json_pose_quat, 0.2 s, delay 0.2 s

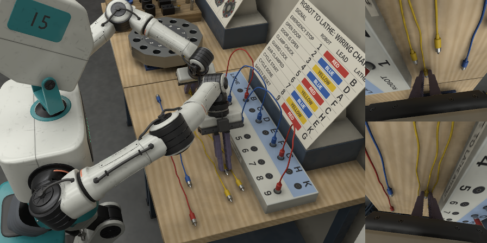R 528 -96 19, 0 -50 -87, 100 -1 1, 14. L 531 293 17, 1 50 -87, -100 1 0, 14. Base. Camera 184 -823 973, 20 69 -69, 96 -28 0
{"right": {"position": [0.528, -0.096, 0.019], "rotation": [0.185, 0.688, 0.678, -0.181], "gripper": 0.014}, "left": {"position": [0.531, 0.293, 0.017], "rotation": [0.183, -0.679, 0.687, 0.181], "gripper": 0.014}, "base": [0.000, 0.000, 0.000]}

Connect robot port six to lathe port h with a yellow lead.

{"right": {"position": [0.527, -0.095, 0.027], "rotation": [0.182, 0.690, 0.677, -0.180], "gripper": 0.000}, "left": {"position": [0.531, 0.290, 0.026], "rotation": [0.182, -0.681, 0.686, 0.179], "gripper": 0.000}}
